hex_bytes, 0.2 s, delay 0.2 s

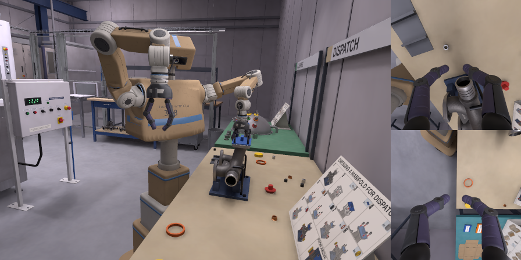R -121 170 807, 0 100 0, 96 0 -29, 24, tips 0 -20 145, 0 20 146. L 272 375 1311, 1 100 0, 86 0 -52, 27, tips 0 22 146, 0 -22 147. Base. Camera 523, 1 22 98, 100 -4 0

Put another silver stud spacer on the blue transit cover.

8058027FE800800800CF680080080080080080085B78892A80E7FA722C8C800800800800800800800800800
